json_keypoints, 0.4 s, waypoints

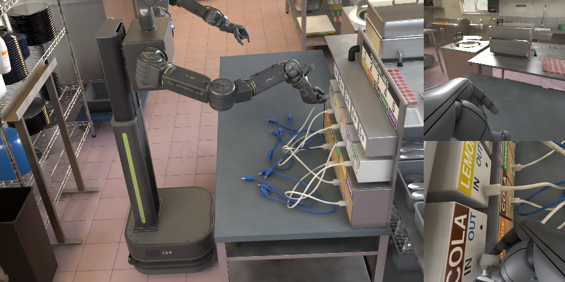R 736 -185 198, 78 47 -40, -1 -64 -77, 2, tips 7 31 103, 13 53 106, 6 38 53, -9 36 47, -18 35 43. L 444 354 229, 42 -50 -76, -77 -64 0, 17, tips 13 -19 104, 13 -60 105, 5 -37 62, -8 -34 56, -18 -33 50. Base. Camera 413 -1928 1178, -7 83 -55, 100 2 -9
{"right": {"points": [642.0, -241.7, 246.1, 736.1, -177.7, 206.5, 735.9, -191.9, 189.3], "thumb": [7.1, 30.6, 103.3], "index": [12.6, 53.1, 106.0], "middle": [5.5, 38.0, 52.9], "ring": [-8.9, 35.9, 46.7], "little": [-18.2, 34.7, 42.8]}, "left": {"points": [394.2, 413.8, 320.3, 430.1, 342.4, 228.9, 458.6, 366.3, 229.0], "thumb": [12.8, -18.6, 104.4], "index": [12.9, -59.9, 105.4], "middle": [5.4, -36.8, 62.0], "ring": [-8.3, -34.3, 56.1], "little": [-17.8, -32.8, 50.2]}, "base": [0.0, 0.0, 0.000]}

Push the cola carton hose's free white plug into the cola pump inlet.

{"right": {"points": [651.4, -239.5, 248.3, 745.6, -176.0, 208.6, 745.5, -188.7, 193.2], "thumb": [15.8, 57.1, 90.6], "index": [18.2, 22.3, 90.8], "middle": [5.5, 38.1, 52.9], "ring": [-9.1, 36.2, 46.3], "little": [-17.6, 33.9, 43.4]}, "left": {"points": [395.6, 414.2, 319.8, 431.5, 342.9, 228.3, 459.9, 366.7, 228.3], "thumb": [12.7, -18.8, 104.3], "index": [12.7, -59.0, 105.4], "middle": [5.3, -36.9, 61.9], "ring": [-8.3, -34.2, 56.2], "little": [-17.7, -32.8, 51.0]}, "base": [0.1, 0.0, 0.000]}
